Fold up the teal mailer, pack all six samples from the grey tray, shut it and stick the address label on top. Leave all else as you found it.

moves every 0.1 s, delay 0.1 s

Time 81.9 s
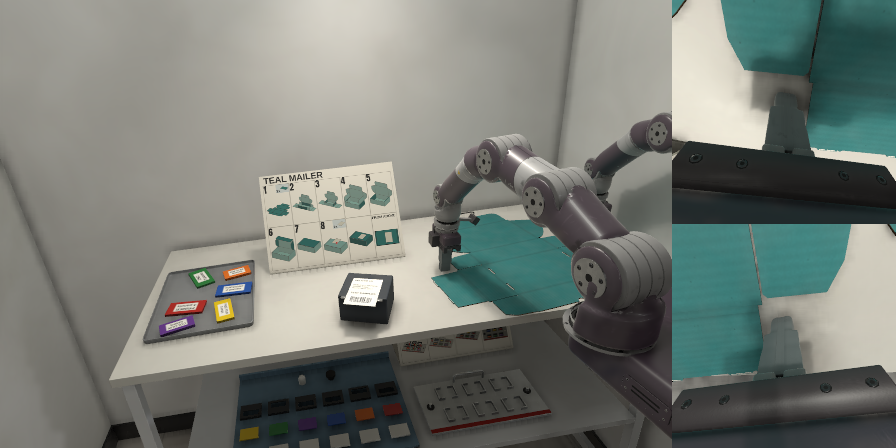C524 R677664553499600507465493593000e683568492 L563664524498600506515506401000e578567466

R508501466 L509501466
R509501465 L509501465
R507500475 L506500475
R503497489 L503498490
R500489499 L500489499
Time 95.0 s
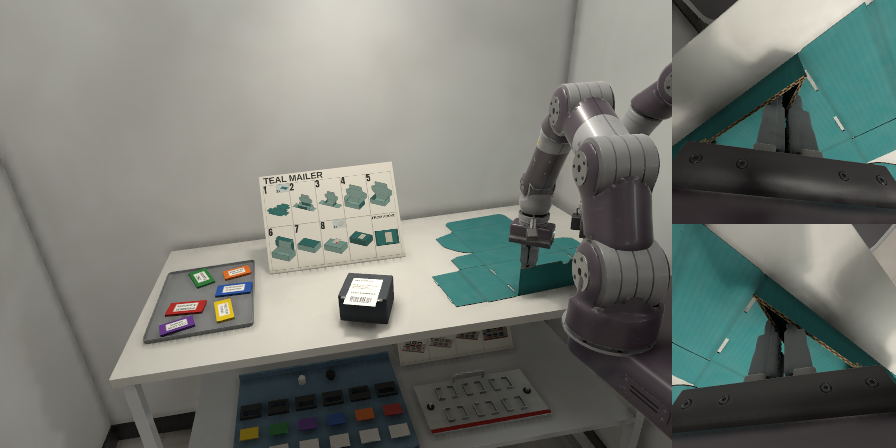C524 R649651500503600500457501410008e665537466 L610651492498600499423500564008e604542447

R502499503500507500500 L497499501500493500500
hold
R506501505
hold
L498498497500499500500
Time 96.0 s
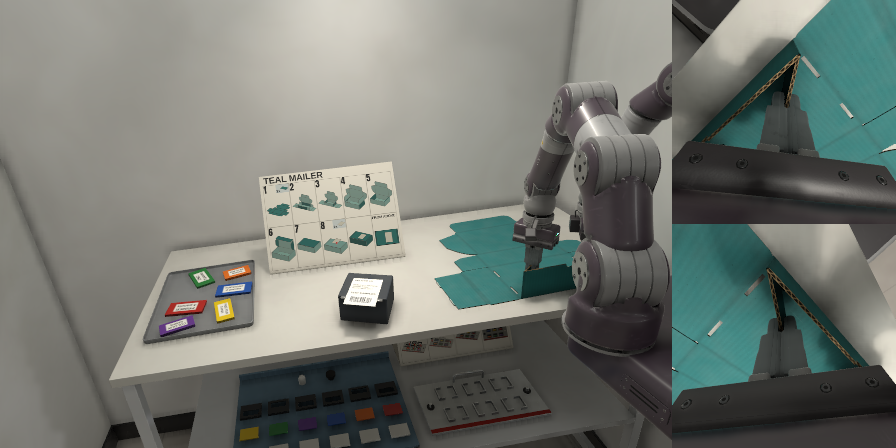C524 R647652499501600500464500407003e664537465 L612651492499600500428500570004e605542447

R495499491500486501500 L508500493500514499500
R497499493500485500500 L505500494500514500500
R499499495500486500500 L503499496500514500500
R500499497500487500500 L501499498500513500500
R500499498499489501500 L500499499500510500500
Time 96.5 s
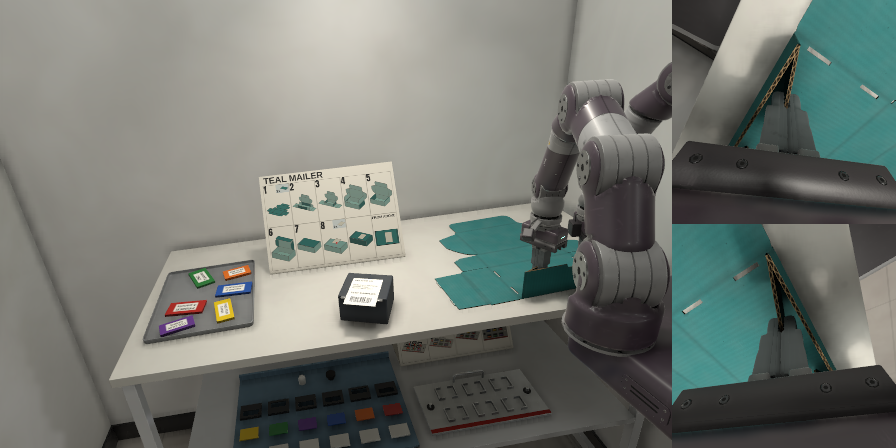C524 R645652496500600501489501401004e663536463 L615652489500600500449500586004e607541446

L500499499500506500500
R501500499500498500500
hold
hold
R504499503500516500511 L495499501500485500511
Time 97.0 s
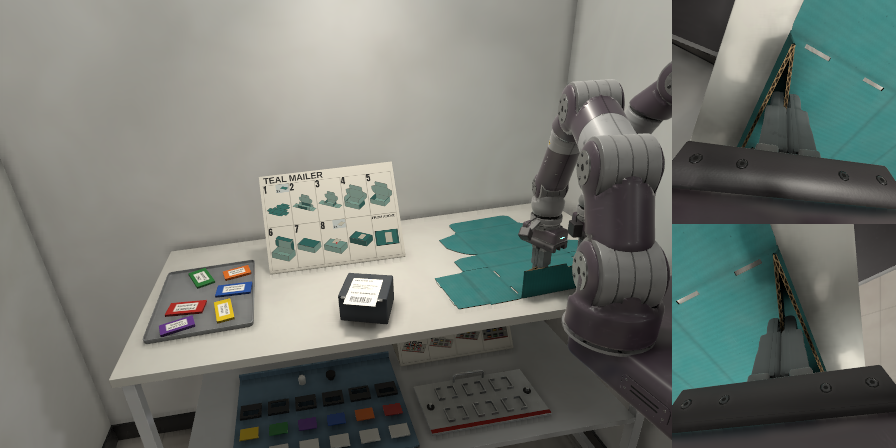C524 R645652496500600501497500400005e663536463 L615652490500600500455500589005e607541446

R508499508500532500500 L490499504500468500500
R513498512500543500500 L483498505500457500500
R517497514500547500500 L478497505500453500500
R521496512500550500500 L475496501500450500500
R524496507500550499518 L475496496500450500518
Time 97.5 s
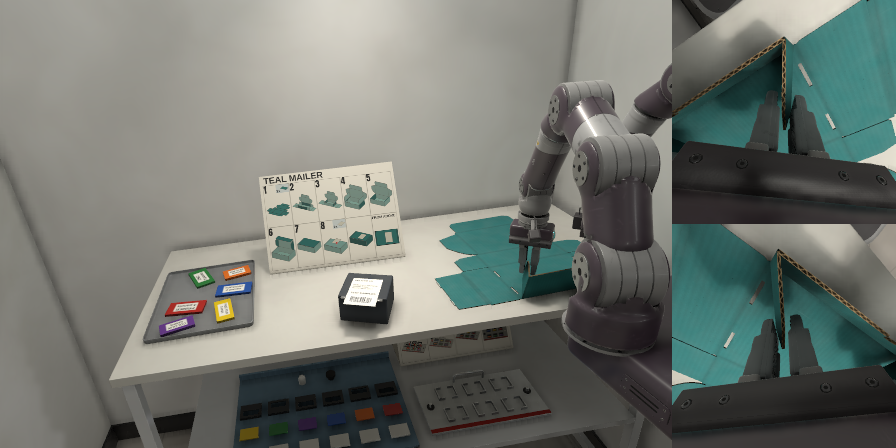C524 R651651502499600500437500423016e667536466 L608651492500600500410500544016e603541447

R525496501500550499500 L477496491500450501500
R523496498500547499500 L480496488500453501500
R515497497500530500500 L487498491500470500500
R506499498 L495499496500489500500
hold
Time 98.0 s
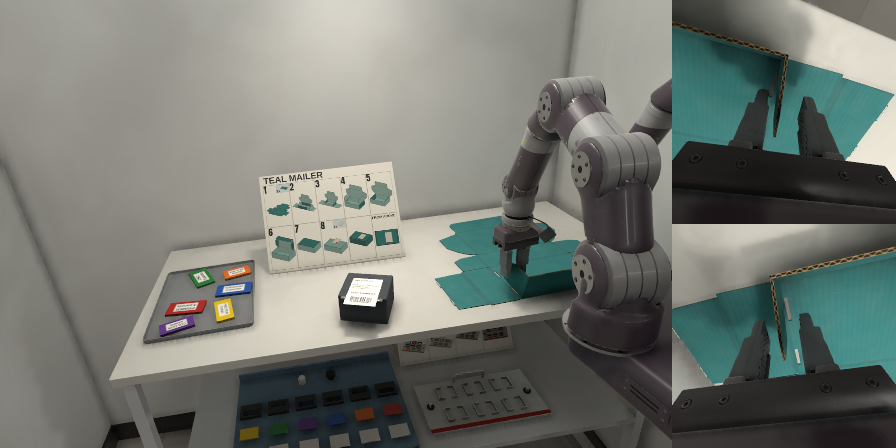C524 R661650502499600500401499484034e673534466 L598650488501600500404501473034e597539444

hold
hold
hold
R500497499 L500497499
R500491499e499492502 L500491499e500492500
R500483499e499483502 L500483499e500484501
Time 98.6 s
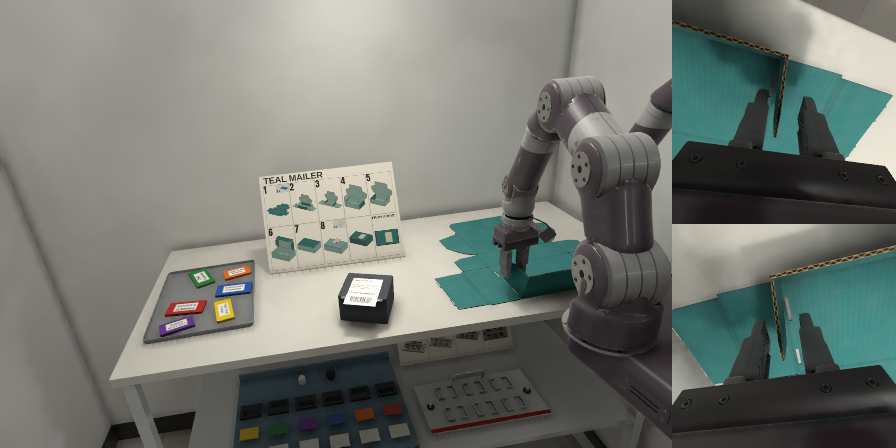C524 R661650502500600500401500484034e673534466 L598649488500600500404500473034e597539444

R500476499e499477502 L500476499e500477501
R500473499e500475499 L500473499e500475499
R500471499e501475497 L500471499e500474498
R500474499e500477498 L500474499e500476499
R500477499e500478500 L500477499e500478500
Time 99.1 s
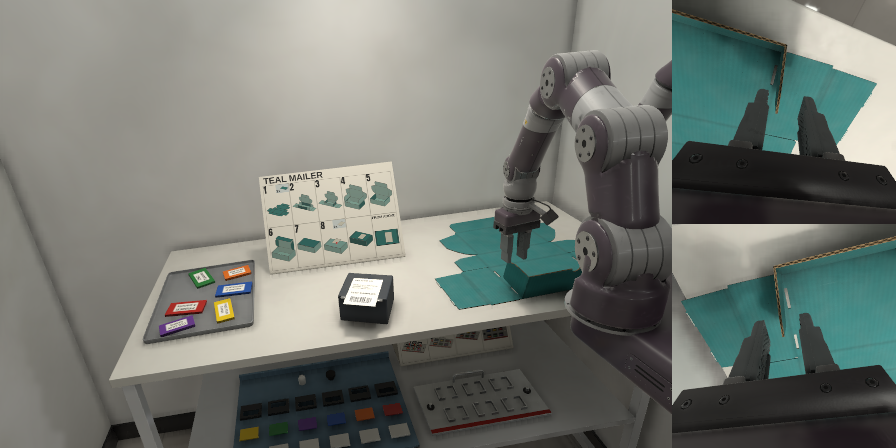C524 R661638502500600500401500484034e674523465 L598637488500600500404500473034e597527443

R500479499e499479502 L500478499e500479501
R500481499e499480503 L500481500e500480503
R500487499e498486504 L500487500e500485504
hold
hold
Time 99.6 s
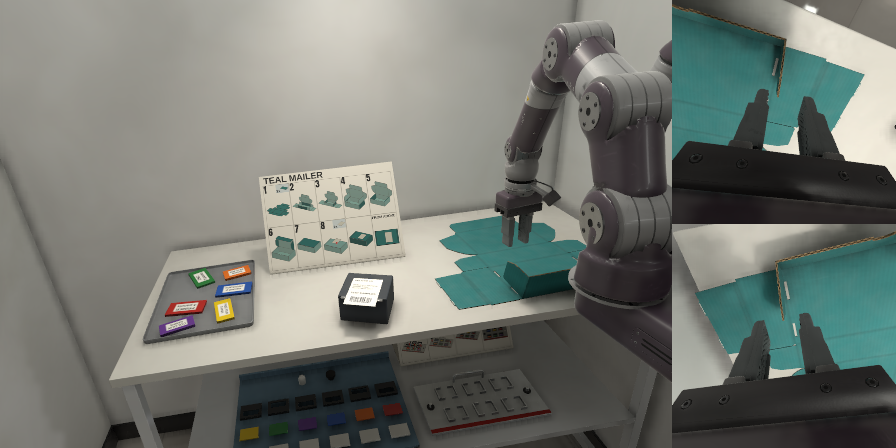C524 R661628502500600500401500484034e673512466 L598627489500600500404500473034e597517444

hold
hold
hold
R502505510 L496505509500501500500
R504512523500500500514 L490513521500503500514
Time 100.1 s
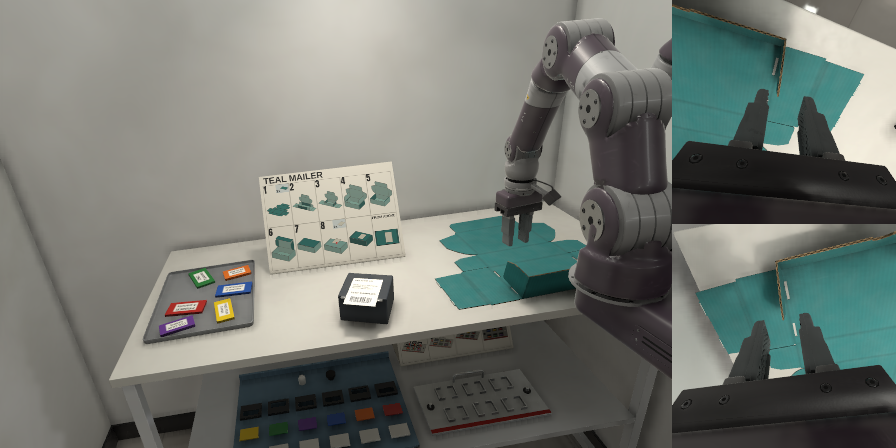C524 R661628503500600500401500484034e673512466 L598627489500600500404500473034e597516444

R505521538500499500500 L483522536500504500500
R507528548500498500521 L479527546501505500519
R507532551 L478531548501504500500
R507534548501499501508 L478534545501503499508
R506535544501500502500 L478536541502502498500
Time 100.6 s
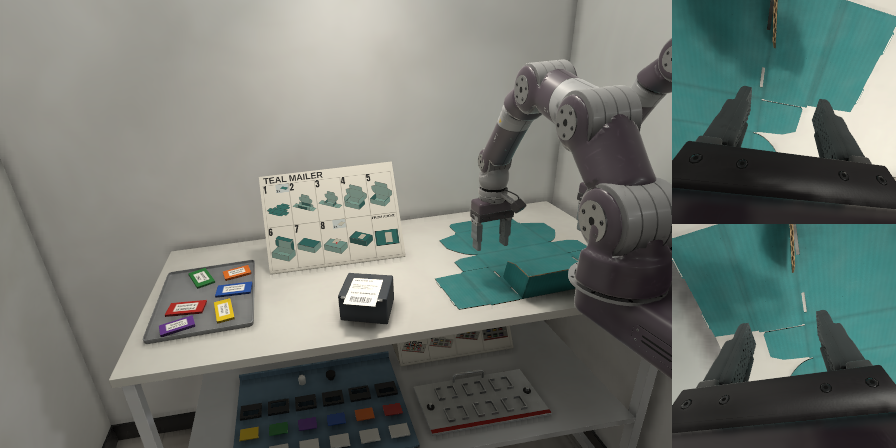C524 R664641525500600499402499482074e674527481 L588641510501600499402501480075e592532458

R505535541501500503506 L479536537503501497506
R503530534501500503500 L483530530
R502522524501500502500 L488522522502500499500
R502511512 L493511512
R501502503502500501500 L497503503
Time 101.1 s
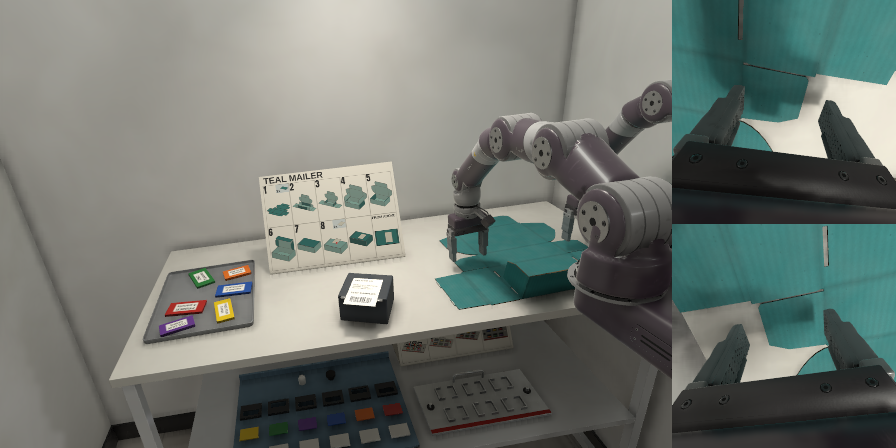C524 R666657543496600498402495482080e677551493 L580656526505600500402505481080e586558469

hold
L500499498
R499500500 L501501499
R496507500 L504508501500499499500
R493514499 L508515502
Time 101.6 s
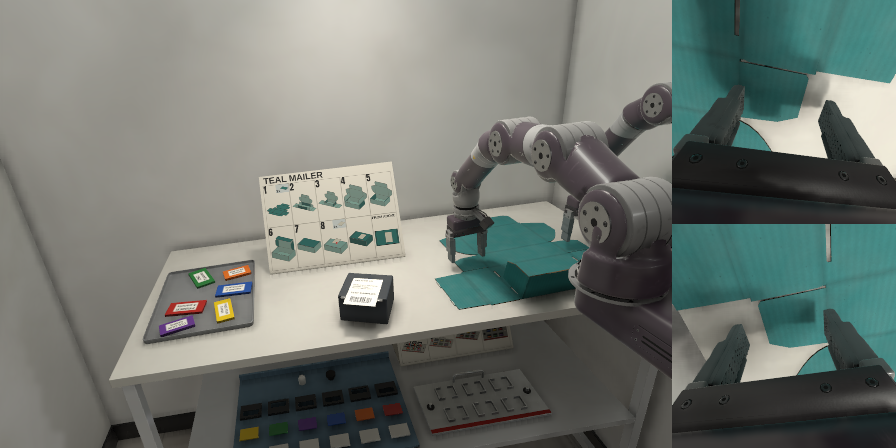C524 R666657543495600499402495482080e677552493 L580657526505600501402505481080e585560469

R494516498500499500500 L507517500
R497513499 L503514499
R499507499 L501507499
hold
R500501498
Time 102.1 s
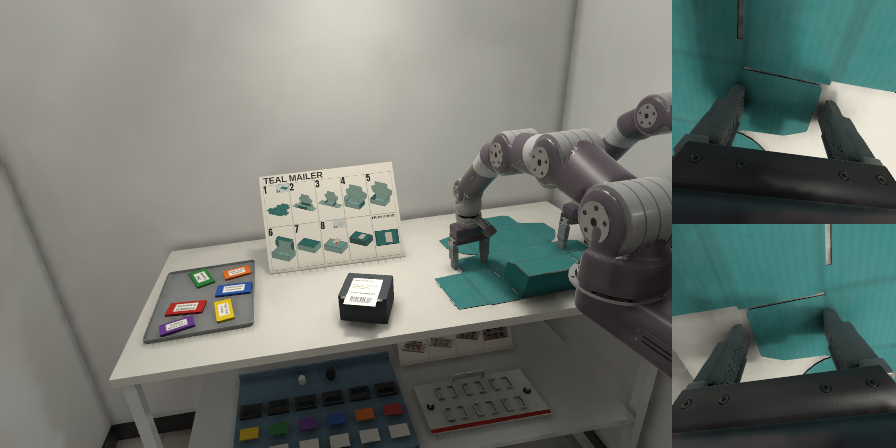C524 R664663543495600500402495481080e676558494 L582664527505600501402505480081e586566470

hold
R499501498 L501501499
R494500497 L506501500
R489499496 L511500501
R491499497 L510500501
hold
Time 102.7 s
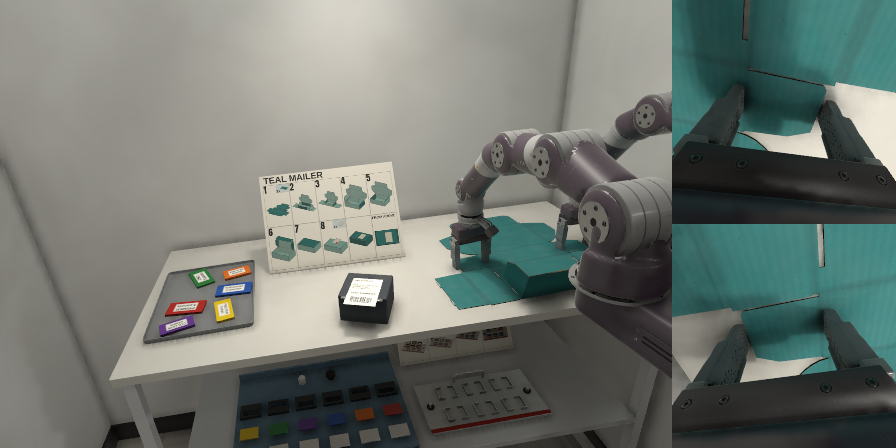C524 R662663543496600500402496481081e674558494 L584664527504600501402504480081e588566470

hold
R497497498 L504497500
R498495498 L503495499
R497491498499500503500 L503491499501500496500
R496487498499500506500 L504487500502500494500
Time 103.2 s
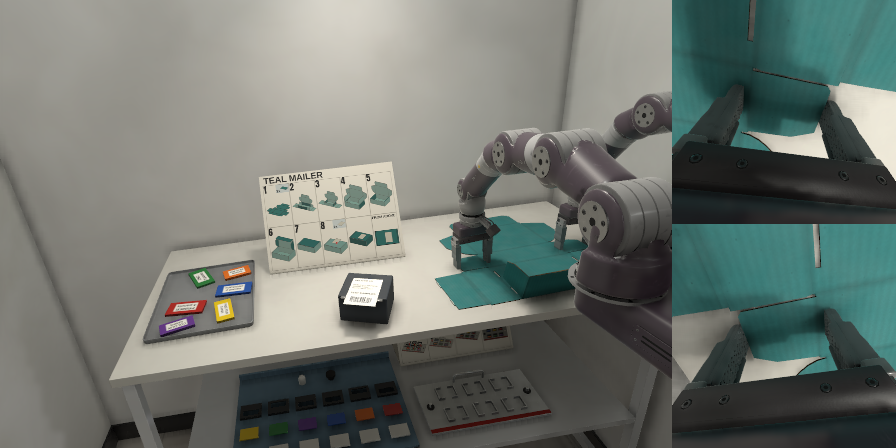C524 R662663543496600500402496481082e674557494 L584663528504600501402504481082e588565470

R494482498499500509500 L506482500502500491500
R493479498498500512500 L508479500503500488500
R490477497497500515500 L511477501503500485500
R486476496496500517500 L514476502503500483500
R483477496496500517500 L517477503503500483500
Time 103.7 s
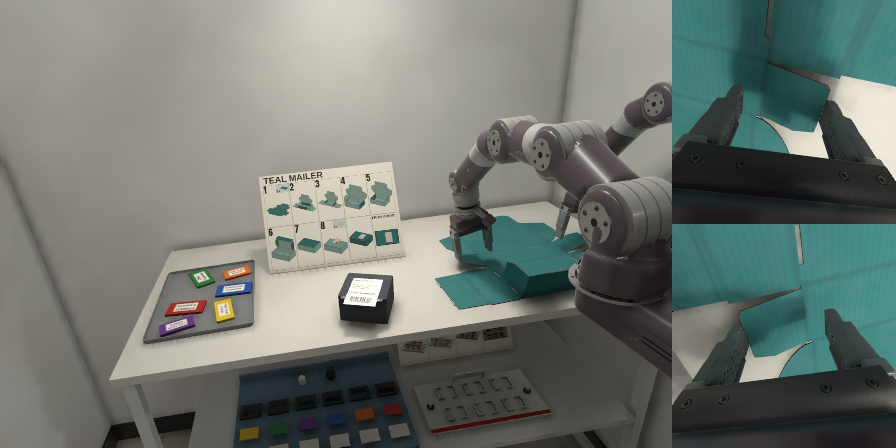C524 R660654542481598497404481481082e679551493 L586654528519598504404519481083e584558469

R480481495496500516500 L520480503503500484500
R478486495497500513500 L522485504502500487500
R476490495498500509500 L523491504501500491500
R475497494 L525497504501499494500
R474502494498500504491 L526502504501499496491
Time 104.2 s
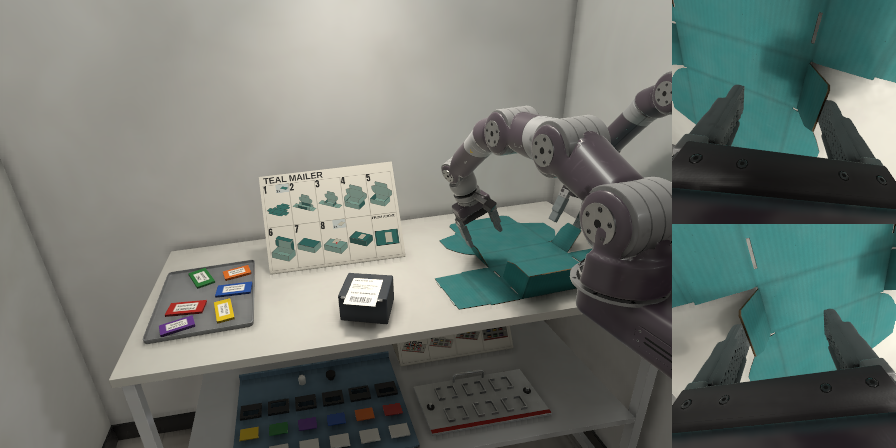C524 R652642541462592493410461482081e681546492 L594643529538592508410539483081e582554468

R475509494498500503500 L526509504500500497500
R477516495499500503480 L523515504499500497489
R479522495499500502500 L521523504
R483526496499500501492 L517526504501500498492
R484520498 L515521504
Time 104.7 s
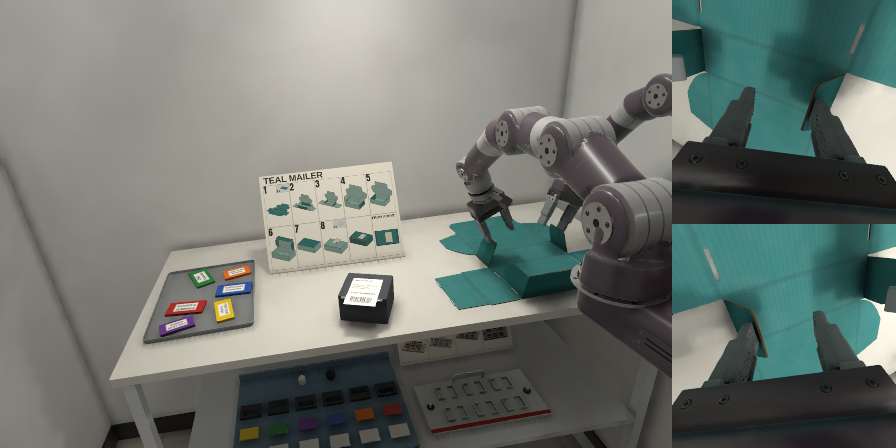C524 R641645538460591492410459483060e675549492 L605645531540591507411541482060e588556469

R489516496501500501494 L512517500501500499494
R492515494501500501500 L509515497
R495514496 L506513499501500500500
R497511499 L503512500
R498508500 L502509500
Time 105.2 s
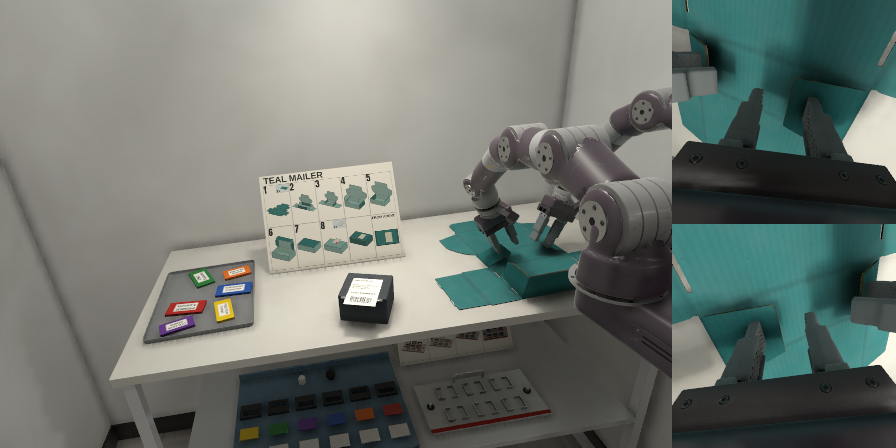C524 R635655537459591492411458483044e671556493 L611655533542591508411542482044e591564471

hold
R500499499 L500499498
R503490499501500496500 L497491498499500504500
R506482500502500492500 L494483497498500508500
R510478501502500489500 L489477497498500511500
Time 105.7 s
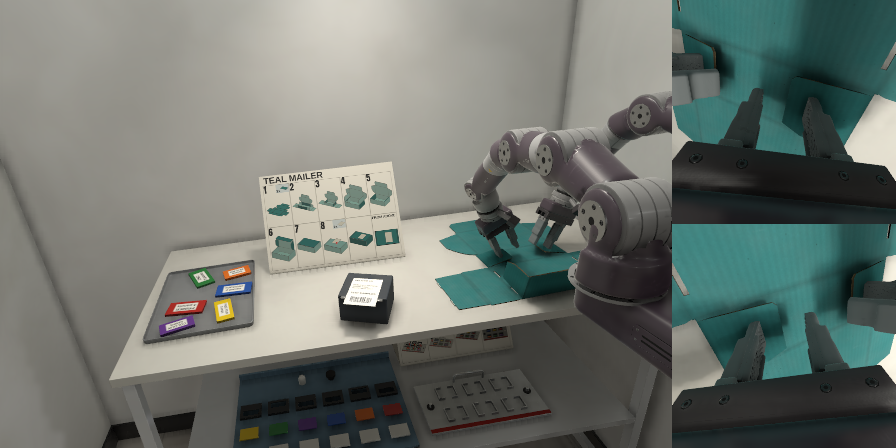C524 R635656538460592492410460482044e671556493 L611657533540591508410541482044e592565471

R516478502502500487500 L484477495498500513500
R522481503503500486500 L479480495497500514500
R524484503503500486500 L476484494497500514500
R518486500502500488500 L478485496498500512500
R510487494501500490504 L482485500501500510493
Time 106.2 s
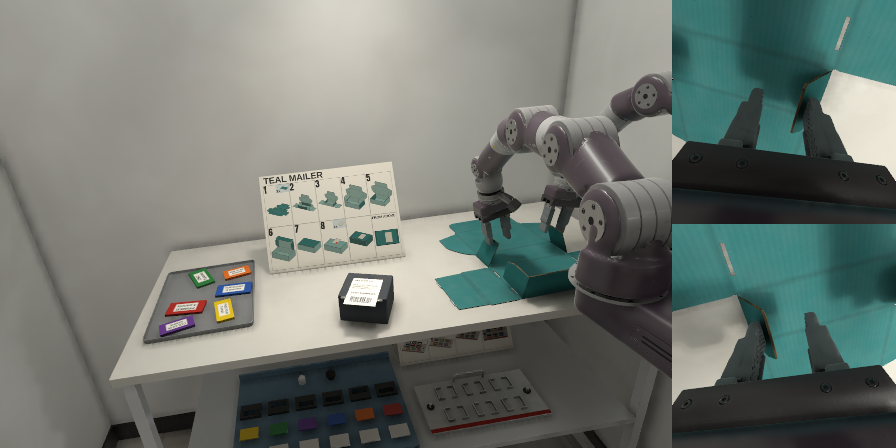C524 R644646539481598497404481481044e669545489 L602647531519598504404519481044e594554469

R501488479502500490500 L481487508506500510500
R494492465502500490510 L479490515511499510467
R486502458501500492500 L479498521513499509500
R479514459500500494515 L481506525511499507492
R475525463 L485512526507500504500
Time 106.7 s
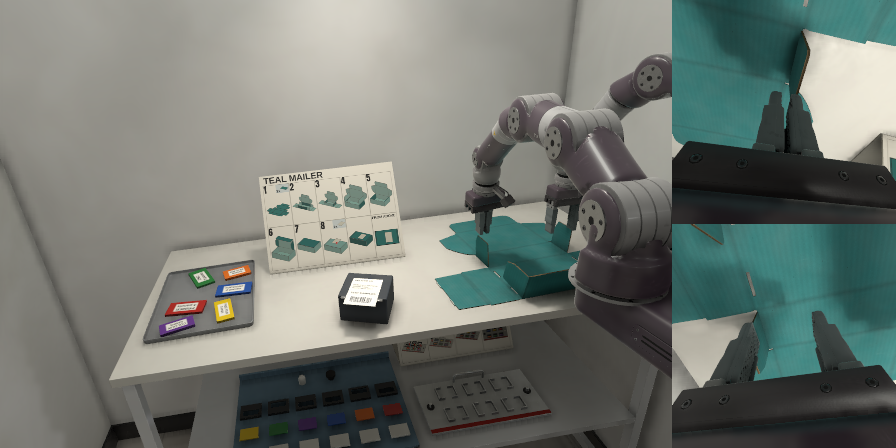C524 R643643527497600500402497481058e663536483 L592642537502599516402505481008e593549468

R474529468500499499521 L490514522
R479525474 L495509512
R485516481
R493508489
hold
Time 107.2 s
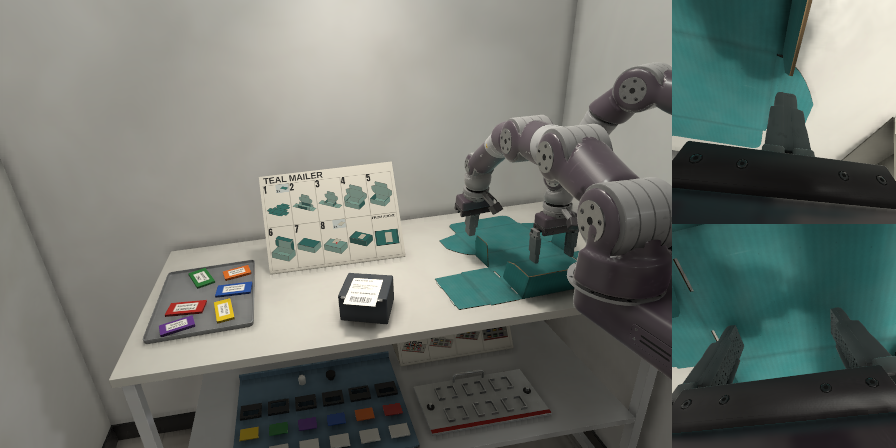C524 R632655513501600500402501481094e652540479 L587647546499598522402503481000e592559471

L501500499
R501499500
R501500499 L501501499
R500506499 L501504498
R500512499500501500500 L502509497
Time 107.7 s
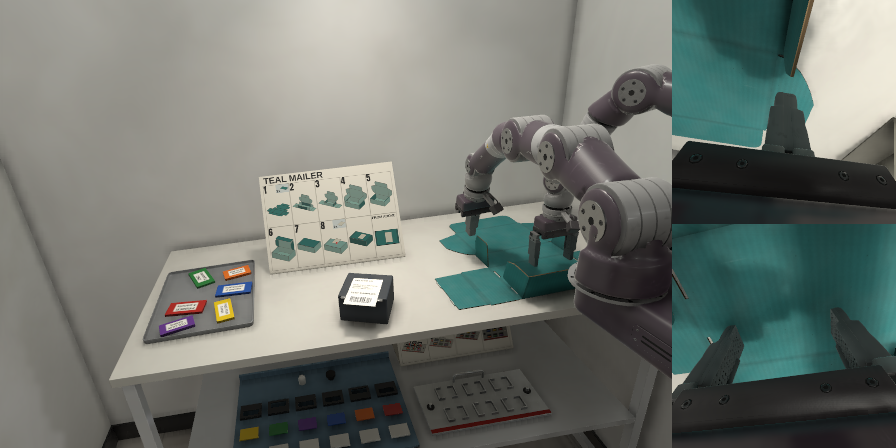C524 R631656512500600500402500481094e651541479 L588647546499597522402503481000e592559471

R500515500 L502512497
R501515499 L502512497
R501512499 L501508497
R501509499 L501502497
R501505499500500500500 L501499494
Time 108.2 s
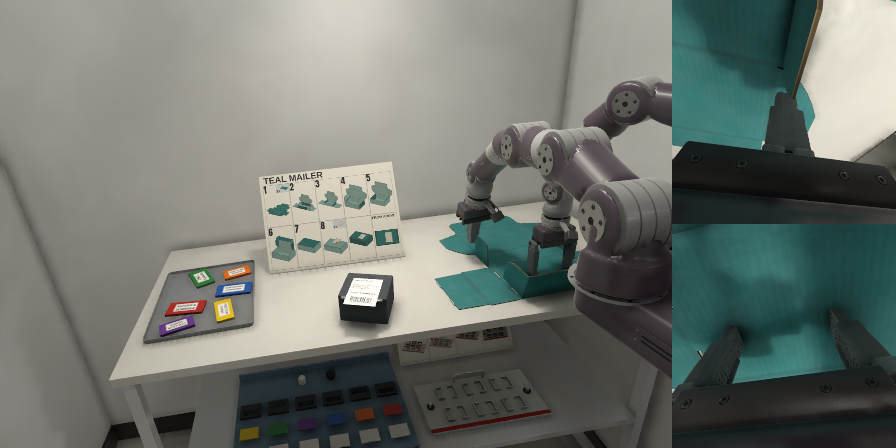C524 R631663512500600500402500481094e650547480 L588653545499597522402503481000e592563471

L502498491
L503492489
L503485487
L504482483
L504481480
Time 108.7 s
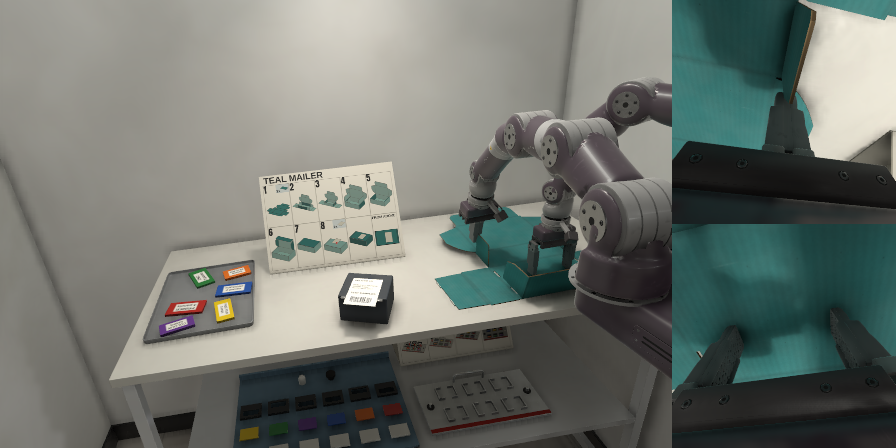C524 R631663512500600500402500481094e651547481 L589650541499597523402503481000e593556469

L506484475
L506487471
L507493468
R500505499 L507495468499500499500
L507498470
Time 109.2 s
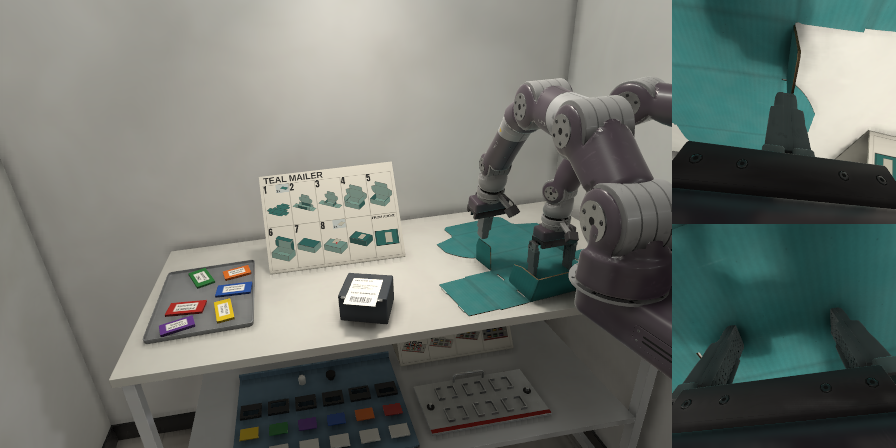C524 R631663512500600500402500481094e651547481 L592642528498597524402503481000e594540463

L506502470
L506506473
L505507477
L504508482
R502503499 L503506488
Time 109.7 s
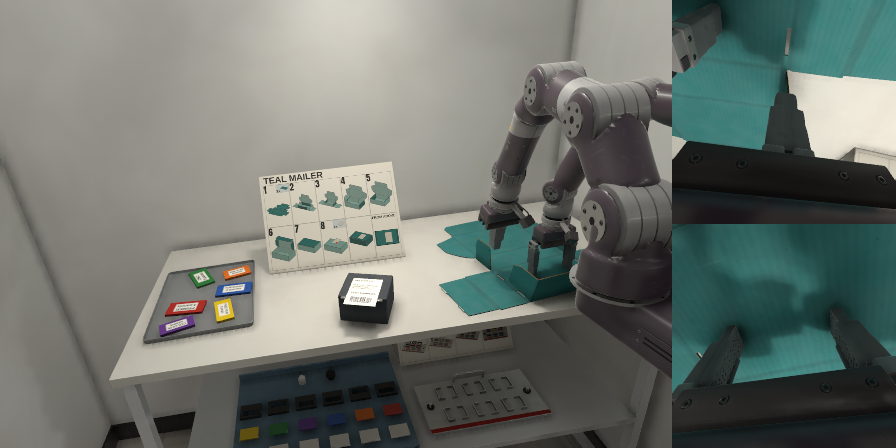C524 R631663512500600500402500481094e651547481 L595644514499597524402504481000e596533457

R508491501 L501504493
R517474503499500500483
R525456506
R532448508500500500478
R538453511498500499500
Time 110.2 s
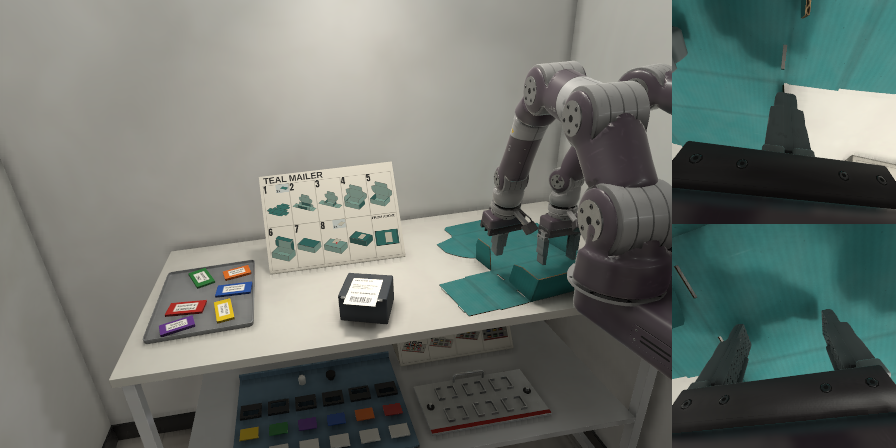C524 R637654514499600500402499482077e656539480 L595646511499597523402504481000e596533457

R542467514495500498491
R541491515494500498500
R536512513494500498494
R522529505496500499500
R508536498499500499488
